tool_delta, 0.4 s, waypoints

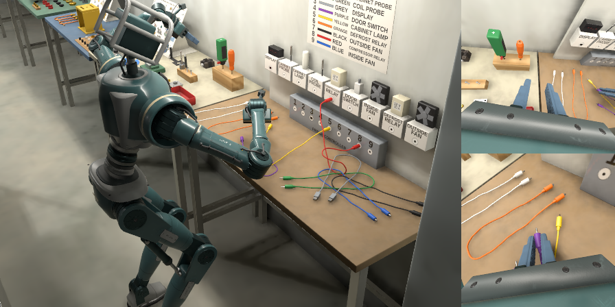R 71 967 1795, 2 71 70, 100 0 -3, 12. L -190 718 2135, 67 70 24, 34 0 -94, 30. Base. Camera 1021, -2 53 85, 100 4 0

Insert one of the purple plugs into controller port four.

R505503493499500501488 L500500500 B500500500
